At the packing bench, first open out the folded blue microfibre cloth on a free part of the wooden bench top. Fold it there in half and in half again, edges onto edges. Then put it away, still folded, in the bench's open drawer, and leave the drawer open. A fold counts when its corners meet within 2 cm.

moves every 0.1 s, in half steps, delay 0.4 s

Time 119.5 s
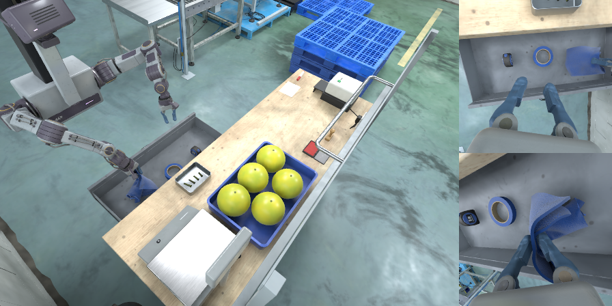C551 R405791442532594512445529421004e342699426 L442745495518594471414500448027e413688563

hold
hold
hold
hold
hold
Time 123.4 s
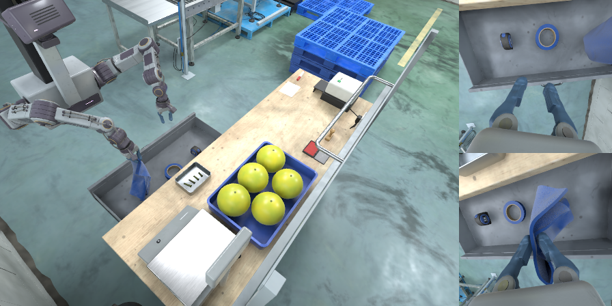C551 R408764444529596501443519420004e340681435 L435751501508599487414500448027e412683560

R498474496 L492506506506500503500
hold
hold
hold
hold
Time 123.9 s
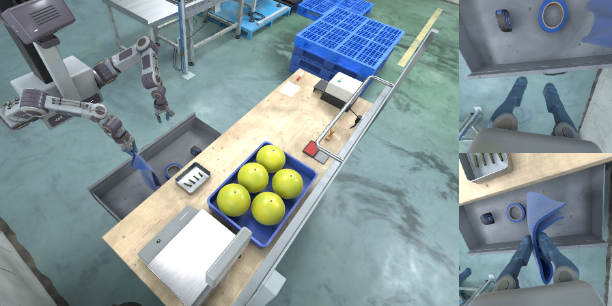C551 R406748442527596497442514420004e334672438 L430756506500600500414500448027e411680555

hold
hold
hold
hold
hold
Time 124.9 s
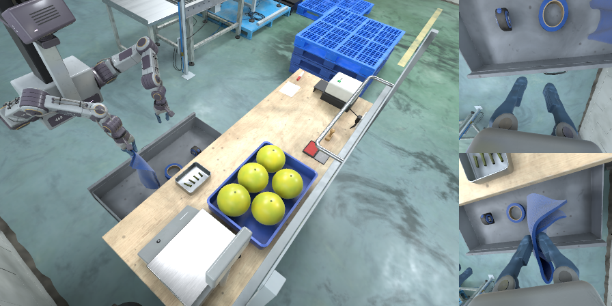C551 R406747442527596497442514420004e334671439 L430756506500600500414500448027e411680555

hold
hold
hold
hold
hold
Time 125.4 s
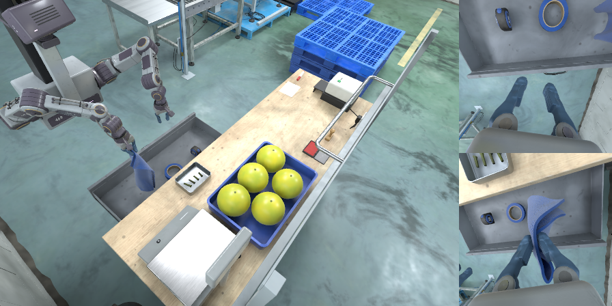C551 R406747442527596497442514420004e334671439 L430756506500600500414500448027e411680555

hold
hold
hold
hold
hold
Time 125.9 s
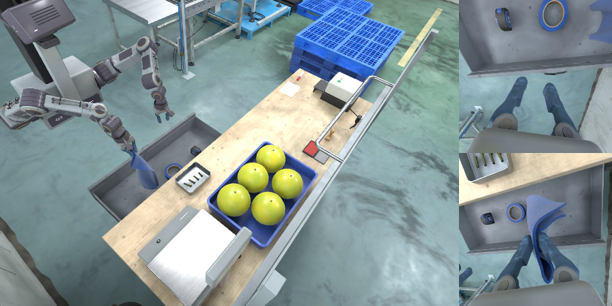C551 R406747442527596497442514420004e334671439 L430756506500600500414500448027e411680555

hold
hold
hold
hold
hold
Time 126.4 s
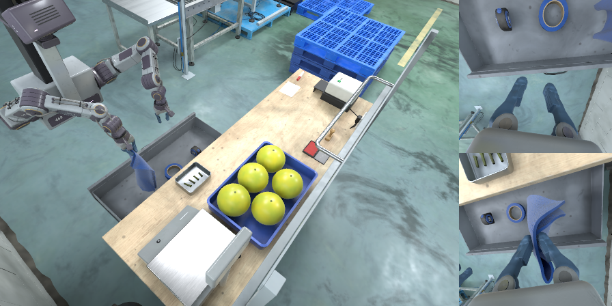C551 R406747442527596497442514420004e334671439 L430756506500600500414500448027e411680555

hold
hold
hold
hold
hold
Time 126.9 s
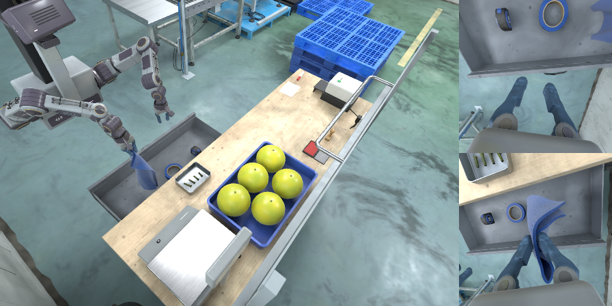C551 R406747442527596497442514420004e334671439 L430756506500600500414500448027e411680555

hold
hold
hold
hold
hold
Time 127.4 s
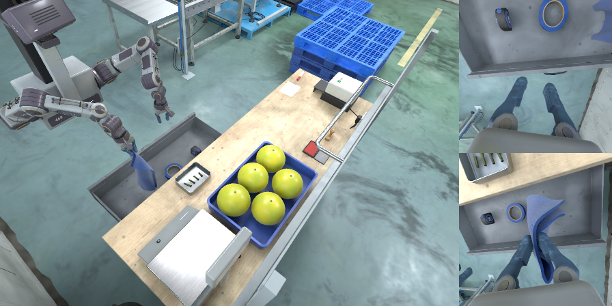C551 R406747442527596497442514420004e334671439 L430756506500600500414500448027e411680555

hold
hold
hold
hold
hold
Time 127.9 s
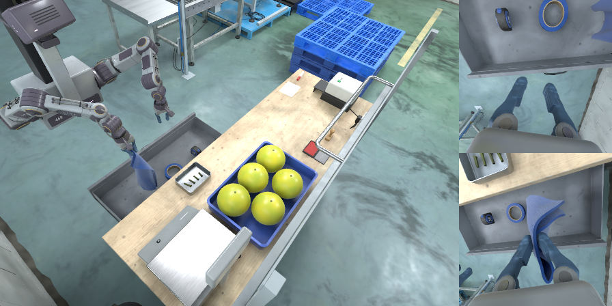C551 R406747442527596497442514420004e334671439 L430756506500600500414500448027e411680555

hold
hold
hold
hold
hold
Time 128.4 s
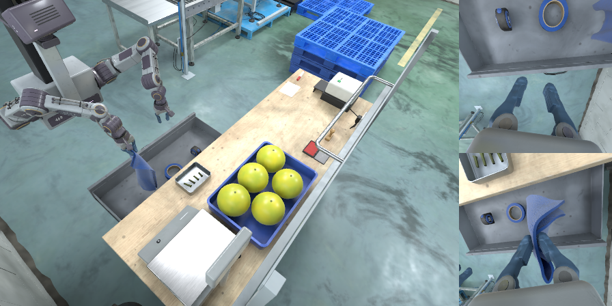C551 R406747442527596497442514420004e334671439 L430756506500600500414500448027e411680555

hold
hold
hold
hold
hold
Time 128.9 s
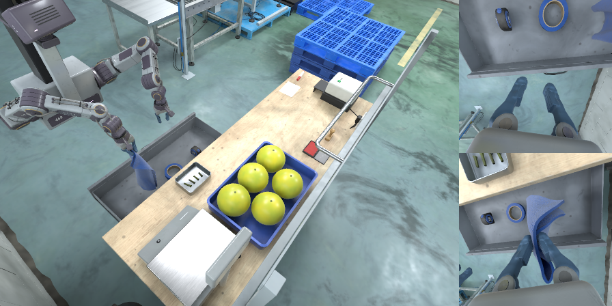C551 R406747442527596497442514420004e334671439 L430756506500600500414500448027e411680555

hold
hold
hold
hold
hold
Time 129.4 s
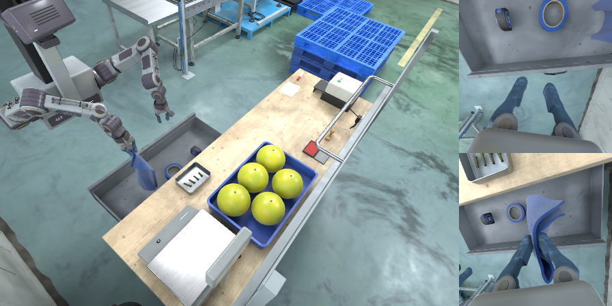C551 R406747442527596497442514420004e334671439 L430756506500600500414500448027e411680555

hold
hold
hold
hold
hold
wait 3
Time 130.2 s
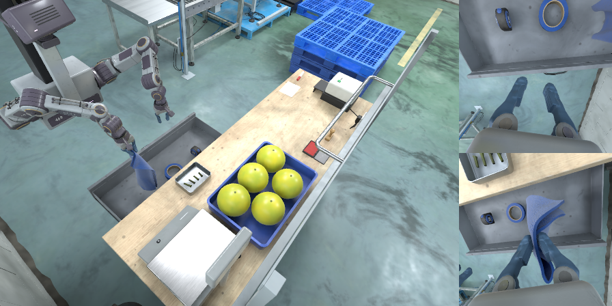C551 R406747442527596497442514420004e334671439 L430756506500600500414500448027e411680555

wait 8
R500466504
R499430512
R501408520
R503406528
R506408537504504498500
R509408547508510494500
R514412561515518485500
R520414573521524480500
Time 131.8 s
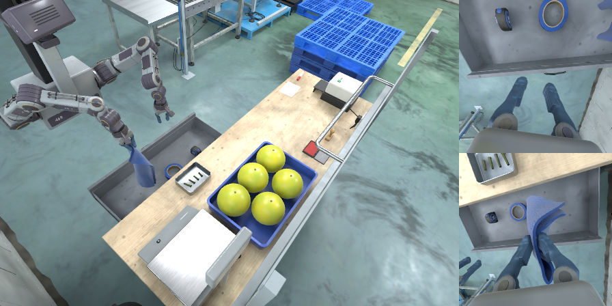C551 R406738444528596497442514420004e332667441 L430756506500600500414500448027e411680555

R527414585527532474500
R528420589529534474500
R520446564521524480500
R509474531512512489500
hold
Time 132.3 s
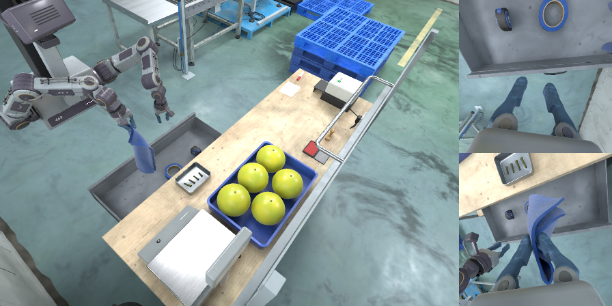C551 R409717455535594501436524427004e328662447 L430756506500600500414500448027e411680555

hold
hold
hold
hold
Re511510492
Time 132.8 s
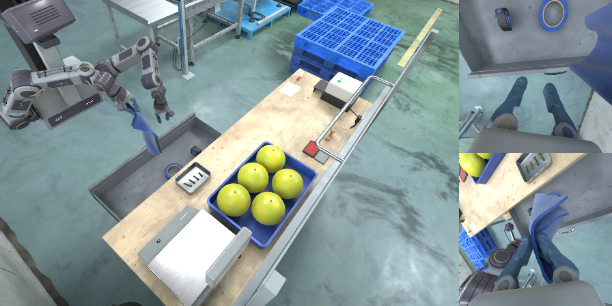C551 R413706468547588507430542443004e326661450 L430756506500600500414500448027e411680555

Re520520487
Re527524486
R500500500e527526491
Re524526494
hold
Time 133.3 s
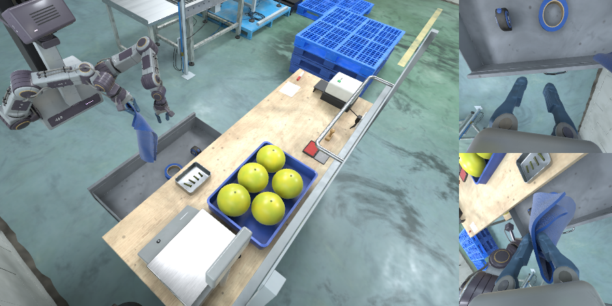C551 R413706468547588507430542443004e327661449 L430756506500600500414500448027e411680555

hold
hold
hold
B501501500
B502505500
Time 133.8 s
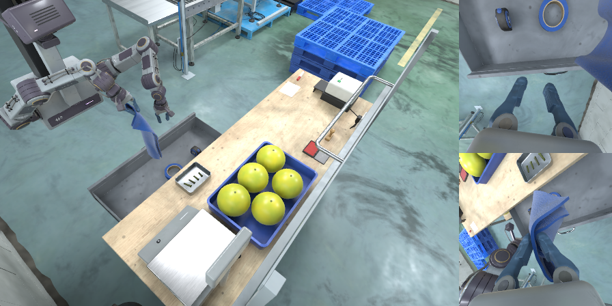C551 R413706468547588507430542443004e332666447 L430756506500600500414500448027e411680555

B504510500
B507516500
B510522500
B513528500
B515533500
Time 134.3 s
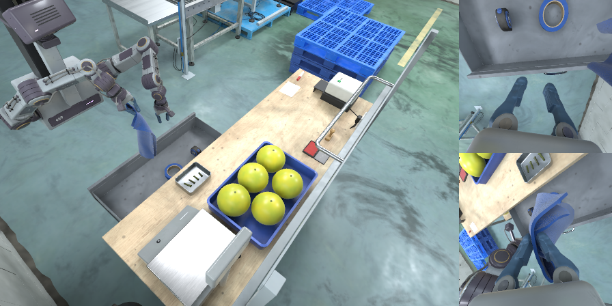C551 R413706468547588507430542443004e333667447 L431756506500600500414500448027e412680555

B517537500
B518542501
B520546501
B522550500
B524554500
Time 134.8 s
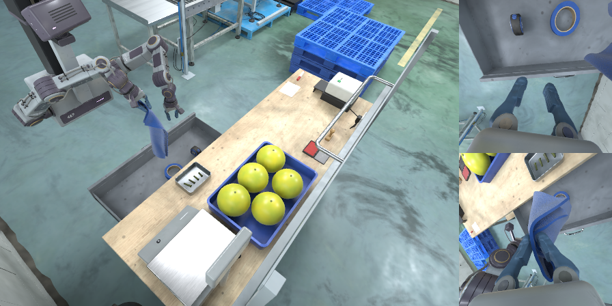C551 R426706474547588507430542443004e346667454 L444756513500600500414500448027e425680562

B526557500
B527559500
B528562501
B528564501
B529565500
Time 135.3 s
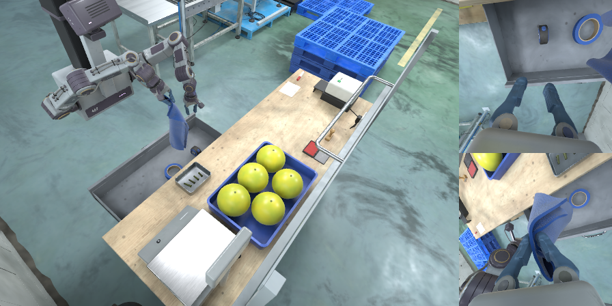C551 R452706488547588507430542443004e371667467 L469756526500600500414500448027e450680575

B529565500
B529565500
B529565501
B529565501
B528564500
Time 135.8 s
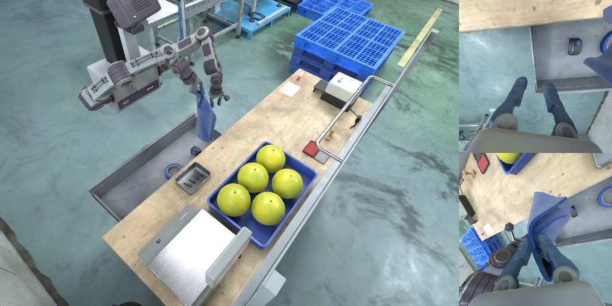C551 R486706505547588507430542443004e405667484 L503756544500600500415500448027e484680592

B527562500
B527559500
B526556501
B524553501
B522550500
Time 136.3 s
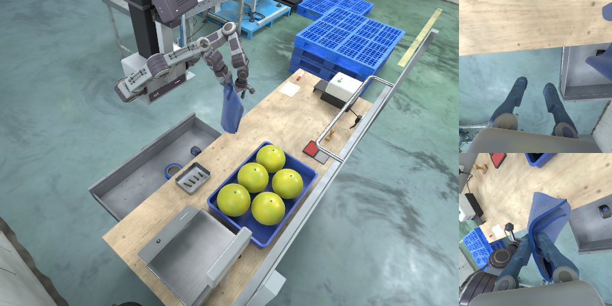C551 R521706523547588507430542442004e440667502 L538756562500600500415500448027e519680611

B520546500
B518542500
B517537500
B515532500
B509527500
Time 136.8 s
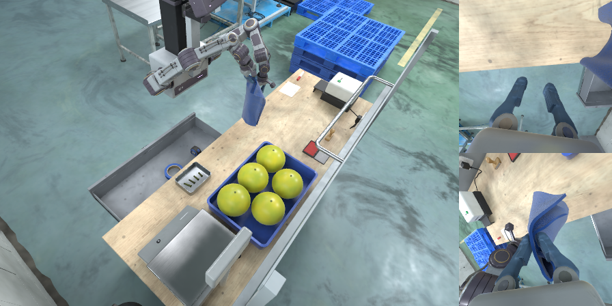C551 R551706539547588508430542442004e470667518 L568756578500600500415500448027e549680626

B503521500
B500516500
B500510500
B500505500
hold
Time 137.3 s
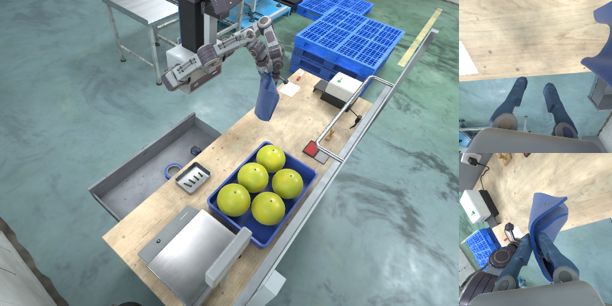C551 R570706549547588507430542442004e489667528 L587755587500600500415500448027e567680636

hold
hold
hold
hold
hold
